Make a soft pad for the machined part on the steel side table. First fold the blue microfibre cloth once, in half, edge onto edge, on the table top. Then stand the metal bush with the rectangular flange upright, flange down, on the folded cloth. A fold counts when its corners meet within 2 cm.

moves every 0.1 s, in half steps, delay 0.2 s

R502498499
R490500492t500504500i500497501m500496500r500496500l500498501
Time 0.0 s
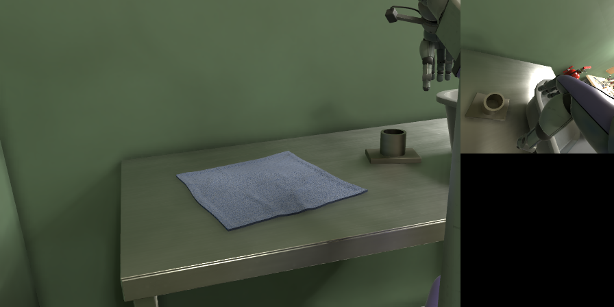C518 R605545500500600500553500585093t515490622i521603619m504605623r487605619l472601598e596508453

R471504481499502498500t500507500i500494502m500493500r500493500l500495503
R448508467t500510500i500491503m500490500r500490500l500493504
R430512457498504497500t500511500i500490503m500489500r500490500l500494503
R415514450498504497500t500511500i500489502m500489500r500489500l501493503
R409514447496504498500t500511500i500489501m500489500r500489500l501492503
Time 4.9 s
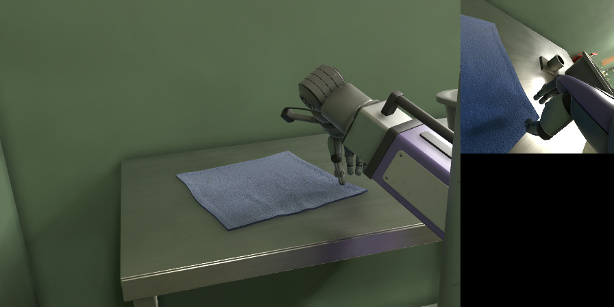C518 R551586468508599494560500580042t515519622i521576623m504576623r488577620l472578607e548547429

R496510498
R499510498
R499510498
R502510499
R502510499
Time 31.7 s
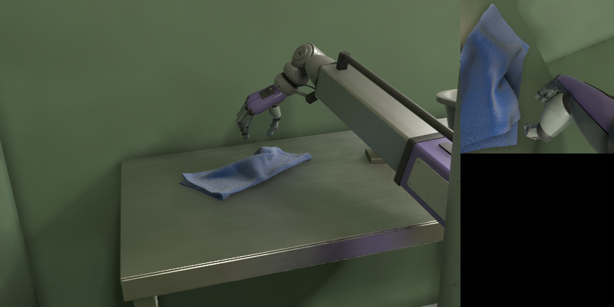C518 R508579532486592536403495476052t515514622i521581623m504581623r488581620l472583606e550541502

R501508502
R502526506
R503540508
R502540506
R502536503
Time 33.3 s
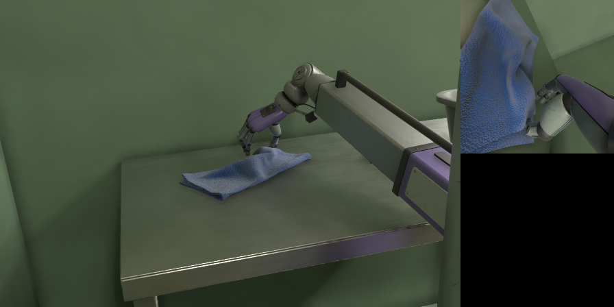C518 R508591534487592536403495477046t515517622i521577623m504579623r488577620l472579607e550551503

Ri500499500r500500501l500498500
Rt500504499i500497500m500498500r500498500l500496501
Rt500500501i500499500m500499500r500498500l500496501
Rt500503500i500498500m500497500
Rt500501500m500499500r500498500l500498500
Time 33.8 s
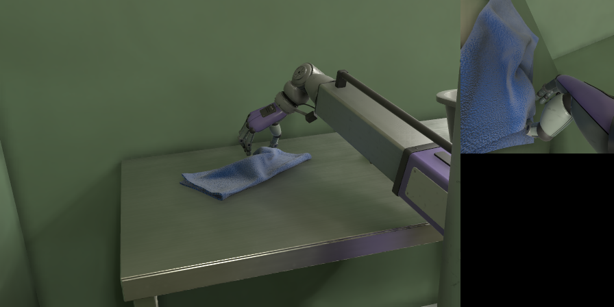C518 R508591534487592536403495477043t515518622i521575623m504577623r488575620l472577607e550551503

Rt500506499i500496500m500498500r500495500l500496500
Rt500502500i500500501r500500499l500501500
Rt500503500i500499500r500499500l500499500
Rt501508499i500496500m500496500r500496500l500496500
Rt501512498i500493499m500495500r500494500l500494500
Rt501511498i500493499m500495499
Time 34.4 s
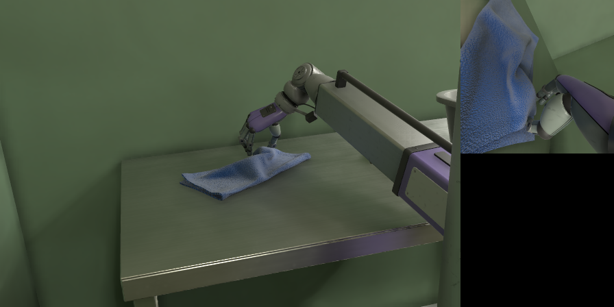C518 R508591534487592536403495477038t515521622i521573623m504575623r488573619l472575608e550551503

Rt500509498i500494499m500495499r500496500l500496500
Ri500495499m500496499r500496500l500496500
Rt500504499
Rt500503500i500497500m500497500r500497500l500497500
hold
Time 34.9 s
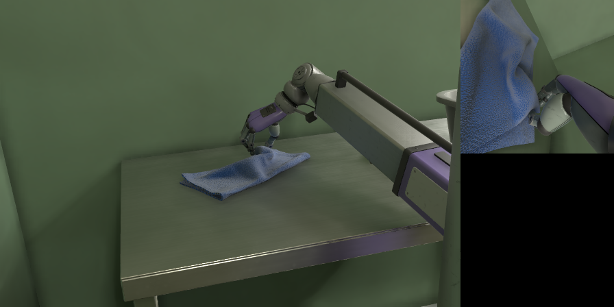C518 R508591534487592536403495477016t516535619i521564622m504568622r488566619l472568608e550551503

Rt500502500i500498500m500498500r500498500l500498500
Rt500503499i500497499m500497500r500497500l501497500
Rt500503499
Ri500498500
Rt500502500i500498500m500499500r500499500l500499500
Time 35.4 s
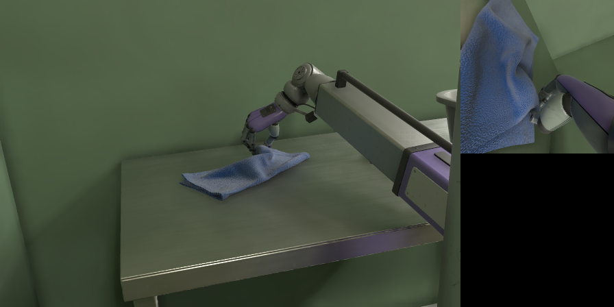C518 R508591534487592536403495477008t516539619i521560621m504563622r488561619l473563608e550551503

Rt500502500m500499500r500499500l500499500
Rt500503500i500497500m500498500r500498500l500498500
Rt500503499l500498500
Rt500504499i500497499m500498500r500498500l500498500
Rt500505499i500495499m500497500r500497500l500497500
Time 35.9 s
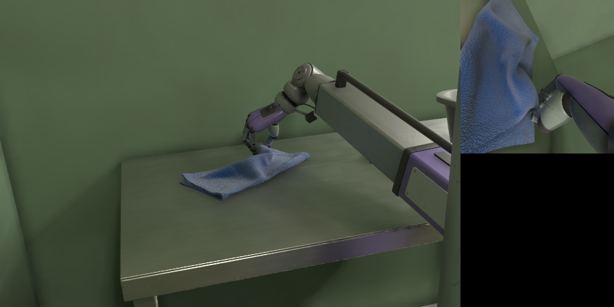C518 R508591534487592536403495477005t516540619i521559622m504562622r488559619l473561608e550551503

Rm500496500
hold
Rt500506498i499494498m500497499r500498500l500498500
Ri499494498m500497499r500498500l500498500
R503492498500502500500t500507498m500497499r500498500l500498500
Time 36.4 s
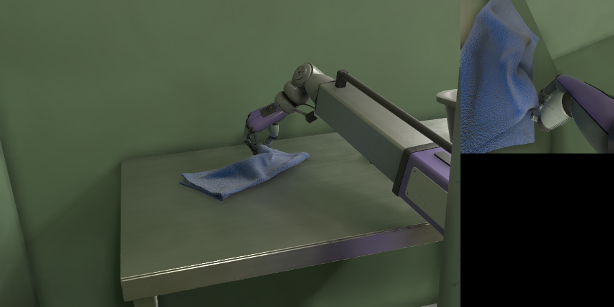C518 R508591534487592536403495477003t516541620i521558622m504559623r488556619l473558608e550551503

R505484497500506500500t500506498
R508474497502512499500
R509462496502520499500
R514456496500524500500
R521456496500526500500
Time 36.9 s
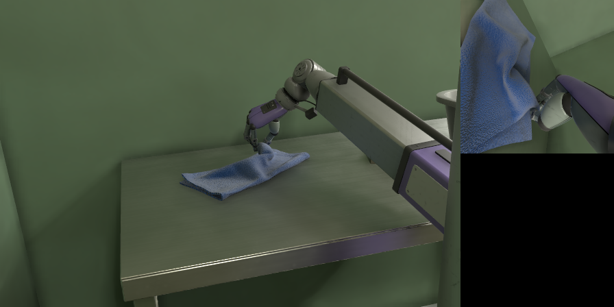C518 R509588534489592538402496482002t516541620i521559622m504558622r488554619l472556607e550549502

R526460500500524500500
R529460500501524502500
R526466500501522502500
R521474499502516499500
R513484499502510499500
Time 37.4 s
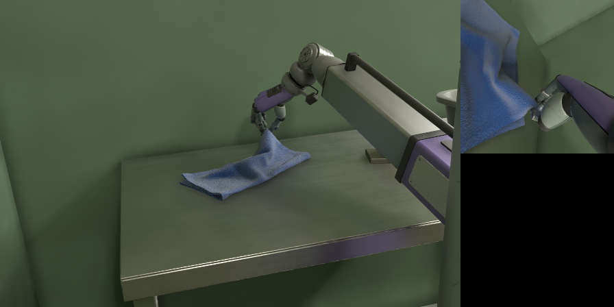C518 R515577534497592539400495505002t516541620i521559622m504558622r488554619l472556607e553540496

R507492500
R503496498500502500500
hold
hold
hold
R500508512500504500500
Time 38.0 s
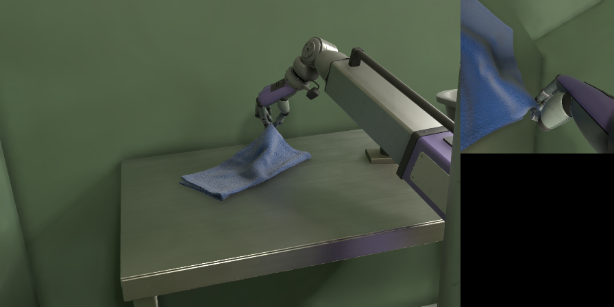C518 R517575534500592539401495511002t515541620i521558622m504558622r488554619l472556607e554537493

R497520525500510500500
R496528534500514500500
R495530532500514500500
R497532528500514500500
R499536520500512500500
R499532510503510501500
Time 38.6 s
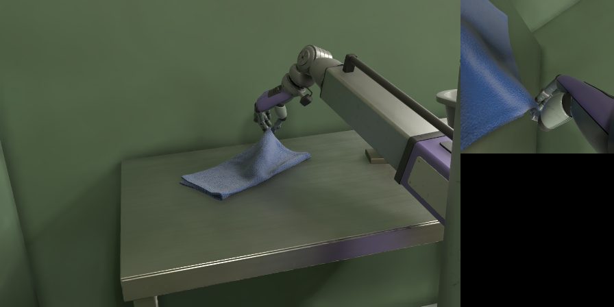C518 R516581541504592538402496521002t515541620i521558622m504558622r488554619l472556607e551544498

R499528503
R500524500
R500518500500500500500
R502510499t501502499i500497499m500500499r500503500l500503500
Rt500493501i500504501m500505500r500507500l501505500
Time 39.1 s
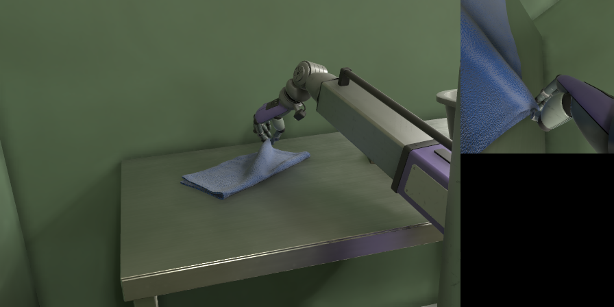C518 R516589544506592539404495526002t515541620i521558622m504558622r488554619l472556607e550550498

Rt500488502i500508501m500508500r500512500l498513501
Rt500487502i500508501m500508501r500508500l499510500
Rr500507500l500507500
Rt500497501r500504500l501503500
Rl501502500
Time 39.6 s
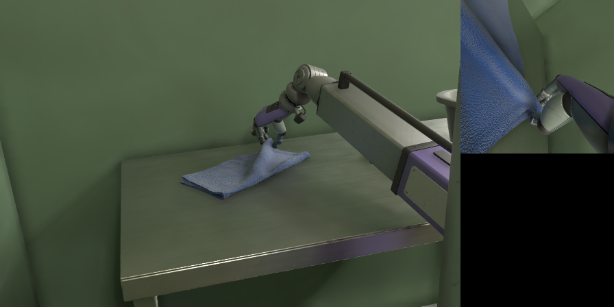C518 R516590544506592539404495526019t515531621i521565623m504565623r488564619l471566608e550551498

R501494497
R501480497l500501500
R500464500
R500448500
R502442499
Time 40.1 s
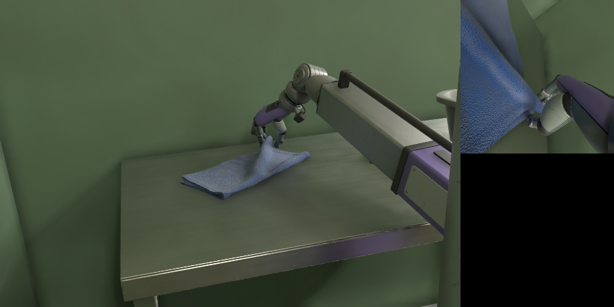C518 R516588544506592539404495526024t515528622i521567623m504568623r488568619l473570608e550548498

R501450497
R502462499
R502480499
hold
hold
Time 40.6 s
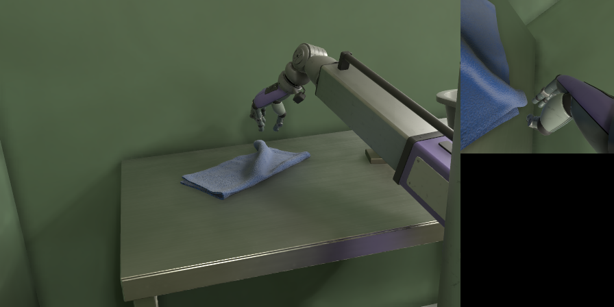C518 R516577544506592539404495526024t515528622i521567623m504568623r488568619l472570608e549539498

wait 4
R501498497t500501500i500499500m500498500r500499500l500499500
R496502498500498500500t500498500i500502500m500502500r500502500l500503500
R493506500497496499500t500494500i500506500m500505500r500506500l500505500
R490508499497494499500t500491500i500510500m500509500r500509500l500509499
R492508498497494499500t500489500i500510500m500510500r500510500l500509499
R492508498497494499500
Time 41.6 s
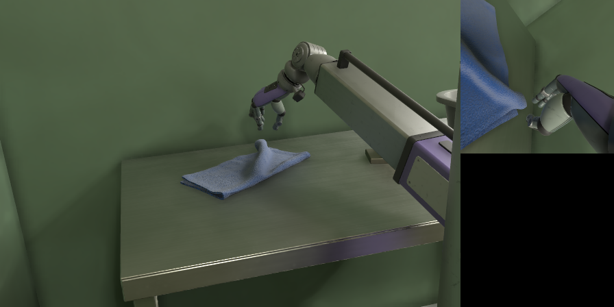C518 R515577544506592538403496525027t515527622i521569624m504569623r488570619l472572608e549539499

R490508499497494499500
R490508499497494499500
R492508498497494499500
R494512499
R494516499498496501500
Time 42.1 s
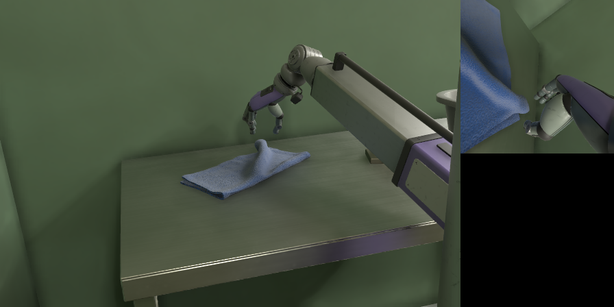C518 R512580544505593536402497520048t515516622i521578624m504579623r488579619l472581607e547541502

R496520498
R499522498
R502524499
R502520499
R502512499
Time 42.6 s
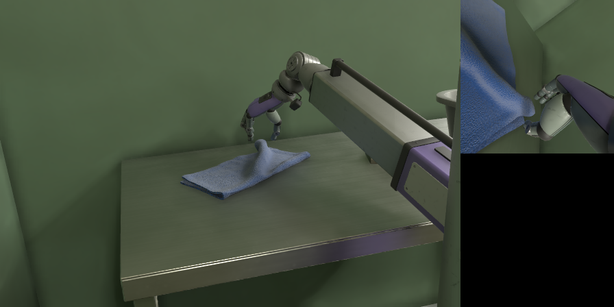C518 R511586544503594535401497517048t515516622i521579624m504579623r488579619l472581607e546546503

R501502497
hold
Rt500504500i500506500m500497500r500498500l500498500
Ri500502500r500497500l500497501
Ri500497500
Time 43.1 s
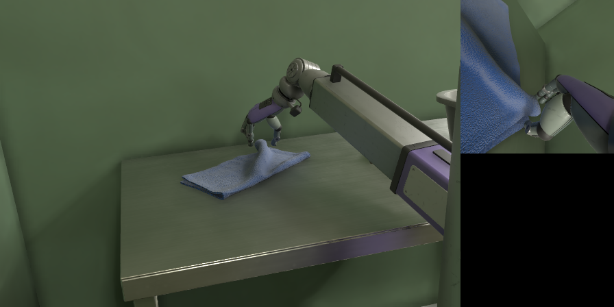C518 R511588544503594535401497517048t515516622i521579624m504579623r488579619l472581607e546548503

hold
Rt500501499i500506499
Rt500506499i500506500m500498500
Rt500500499m500499500
Ri500498500
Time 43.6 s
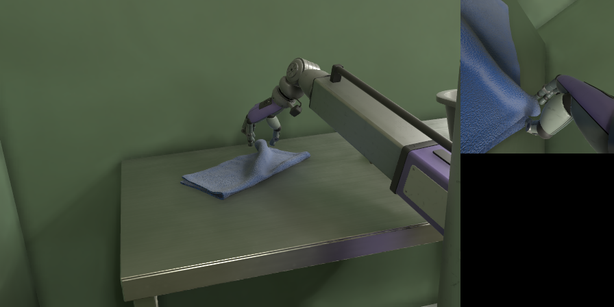C518 R511588544503594535401497517043t515520622i521581623m504576623r488577619l472578607e546548503

Ri500493500m500501500
Ri500493500
Rt500501501i500505500m500500499
Rt500506499i500505500m500498499
Rt501511498i500502500m500497499
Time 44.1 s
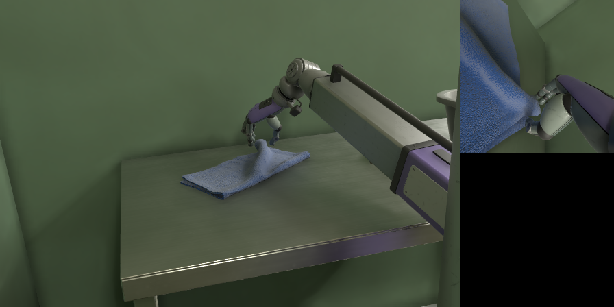C518 R511588544503594535401497517042t515520622i521579624m504576623r488577619l472578607e546548503

Rt501511498i500497500m500497500
Ri500496500
Rt499491502i500503500m500503501
Rt499490502i500501499m500502500r500498500l500499500
Rt499493501i500497499m500499500r500496500l500497500
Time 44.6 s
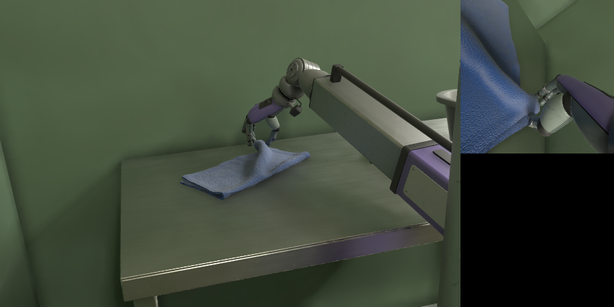C518 R511588544503594535401497517032t516530620i521581624m504573623r488577619l472578607e546548503

Rt500499500i500493499m500498500
Ri500495500
Ri500495500
Ri500500501
Rt500505499i500498500m500499500
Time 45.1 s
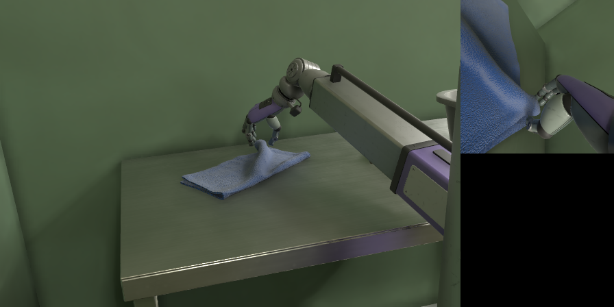C518 R511588544503594535401497517036t515523622i521576623m504573623r488573619l472575607e546548503

Rt500500501i500499500m501500500
Rt500501501i500495500m500498500r500498500l500498501
Rt500499501i500498500m500499500r500497500l500497501
Rt500505499i500496500m500498500
Rt500502500i500497500
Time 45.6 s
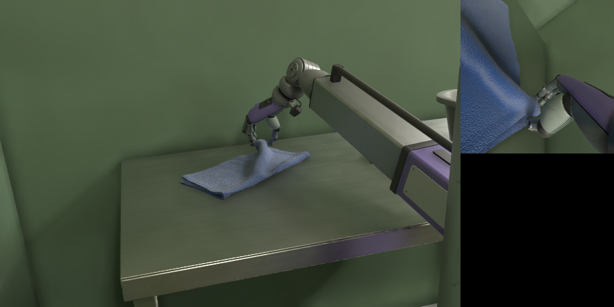C518 R511588544503594535401497517032t515524622i521572623m504571623r488571619l472573608e546548503

Rt500502500r500497500l500497500
Rt500506499i500495500m500498500r500495500l500495500
Rt500502500m500497500r500497500l500501500
Ri500498500m499500500r500497500l501500500
Rt500504499i500496499m500498500r500496500l501497500
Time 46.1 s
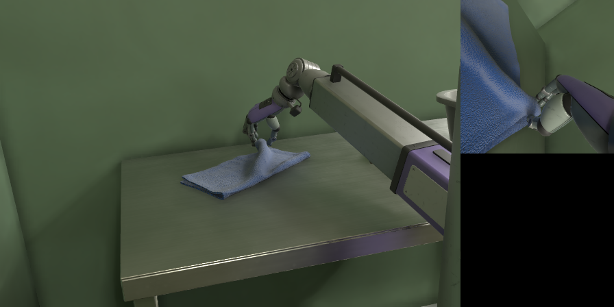C518 R511588544503594535401497517022t515530621i521566623m504569623r488566619l472569608e546548503

Rt501510497i500494498m500497499r500495500l500493500
Rt501511496i500493498
hold
Rt500504499i500498500m500499500
hold
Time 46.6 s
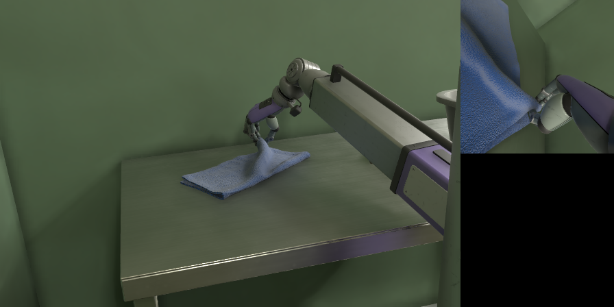C518 R511588544503594535401497517009t516539619i521560621m504566622r488561619l472564608e546548503

Ri500499500m500499500l500499500
Rt500502500i500498500m500498500r500499500l500498500
Rr500498500
Ri500497500m500498500l501498500
Rt500503499m500498500r500498500l501498500
Rt500504499i500496499m500497500r500497500l500497500
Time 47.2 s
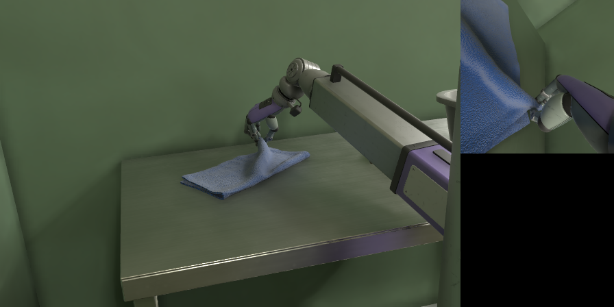C518 R511588544503594535401497517004t516541619i521558622m504563622r488559619l472562608e546548503

Rt500505499i500496499l500497500
Ri500495499m500497500r500497500l500497500
Rt500506499
Rt500506498i500494498r500498500l500498500
Rm500498499
Rt500506498r500498500l500498500
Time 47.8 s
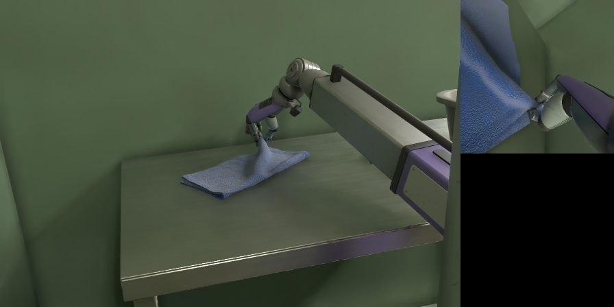C518 R511588544503594535401497517001t516542620i521557622m504559622r488555619l472557608e546548503

R505492492500502500500
R508480483500508500500m500499500
R510466472500512500500
R514454462501516497500
R515448457501520497500
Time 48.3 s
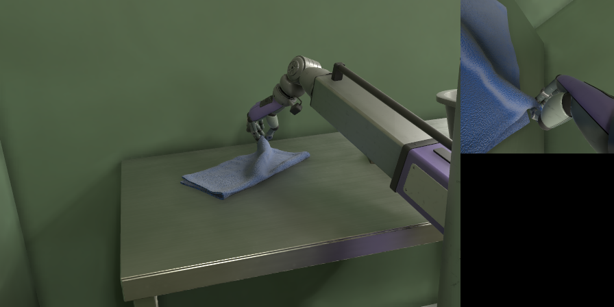C518 R512586542504594535402497520000t516543620i522558622m504558621r488553619l472555607e547546501

R517444453499522498500t501506498
R517448453499522498500
R519452452499522498500
R521456448499522498500
R525460446499520498500
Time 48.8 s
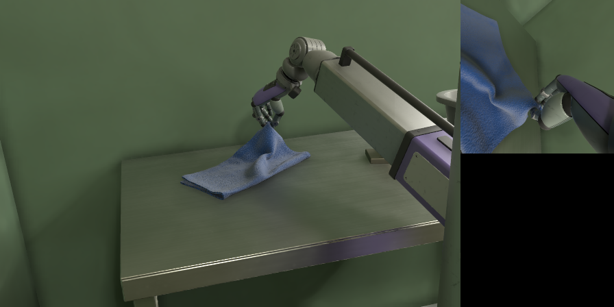C518 R516572530513594533408499539000t515543620i522558622m504558622r488553619l472555607e547534484

R526464445500520500500
R526468445500520500500
R527476447499520498500
R528484451499518498500
R527490454499516498500
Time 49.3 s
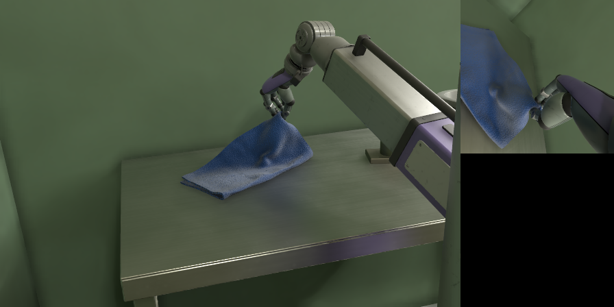C518 R523564516519594530417499556000t515543620i522558622m504558622r488553619l472555607e549527469

R524494460499514498500
R518494472499510498500
hold
R502498496
hold
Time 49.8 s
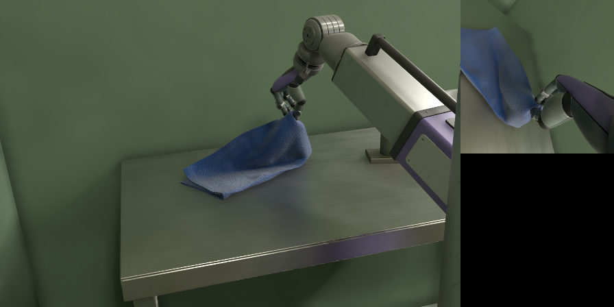C518 R528562508523594527423500564000t515543620i522558622m504558622r488553619l472555607e551527460

hold
hold
hold
hold
hold
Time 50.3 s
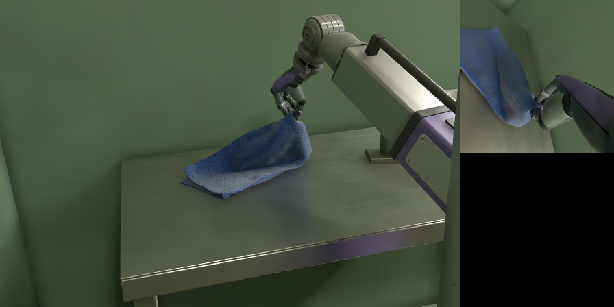C518 R528562508523594527423501564000t515543620i522558622m504558622r488553619l472555607e551527460

hold
hold
R497502514500494500500
R489506531501488502500
R484510549501480502500
R480512558501476502500
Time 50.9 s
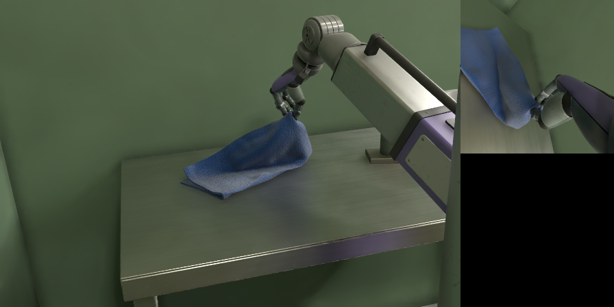C518 R527563510522594527421501562000t515543620i522558622m504558622r488553619l472555607e551527461

R479520563501474502500
R479528563501474502500
R482530557501474502500
R485532555502476503500
R488536551502476503500
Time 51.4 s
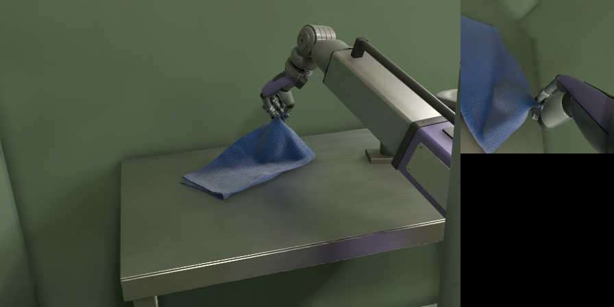C518 R521569525515594532410500543000t515543620i522558622m504558622r488553619l472555607e550530478

R491538549501476502500
R495538541501480502500
R497534533501482502500
R499532524501484502500
R501526521501486502500
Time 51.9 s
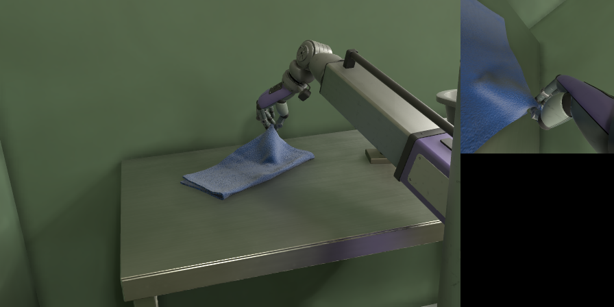C518 R518578538507594535403498524000t516543620i522558622m504557622r488553619l472555607e551538494

R500514512
Ri499493498
R501498497
hold
hold
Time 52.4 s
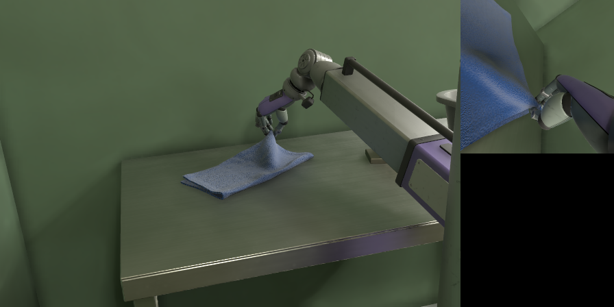C518 R518583542504593535401497517000t516543620i521558622m504557622r488553619l472555607e553543500

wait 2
R500504500
R498508501t501505498r500501500l500501500
R498508501t500498500i500499500m500504501r499506501l499506501
Rt500486501i500509501m500512501r499513501l499513501
Rt499478502i500516501m500517501r500516500l500519500
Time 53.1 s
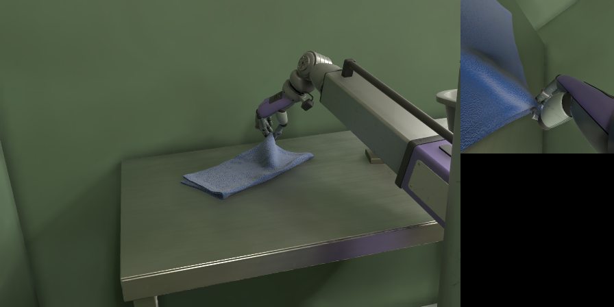C518 R517585542504593535401497517000t516543620i521558622m504558622r488555620l472557607e552545500

Rt500480502i500515501r500518500l500512500
Ri500511500r500511499l501508499
Rt500495500i500504499l501505499
Rr500501499
hold
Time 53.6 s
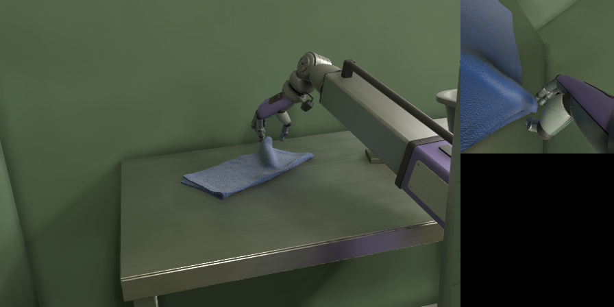C518 R517585542504593535401497517039t515521622i521575623m504575623r487575620l472574608e552545500

Rl500499500
R501494497
R501476497
R501458497
R502448499
R502452499
